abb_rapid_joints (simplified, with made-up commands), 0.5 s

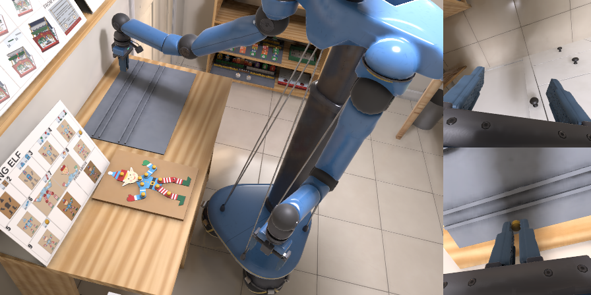R joints 60 47 48 0 -95 -7, 384 -743 52, 0 0 -100, 80 60 0, 13. L joints 15 -1 117 0 -114 0, 407 303 28, 3 1 -100, -26 97 0, 94. Torso joints 654. Base. Camera 964 578 1120, -47 -49 -74, -80 58 13
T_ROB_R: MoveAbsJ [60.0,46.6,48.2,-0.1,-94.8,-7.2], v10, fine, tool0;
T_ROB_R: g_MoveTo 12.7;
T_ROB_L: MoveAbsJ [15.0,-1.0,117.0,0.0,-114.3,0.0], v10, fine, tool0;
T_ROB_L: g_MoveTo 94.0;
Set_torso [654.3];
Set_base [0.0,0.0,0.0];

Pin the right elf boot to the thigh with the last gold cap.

T_ROB_R: MoveAbsJ [57.2,39.2,63.7,-0.1,-103.0,-4.4], v150, fine, tool0;
T_ROB_R: g_MoveTo 0.0;
Set_base [-0.1,-0.1,0.0];
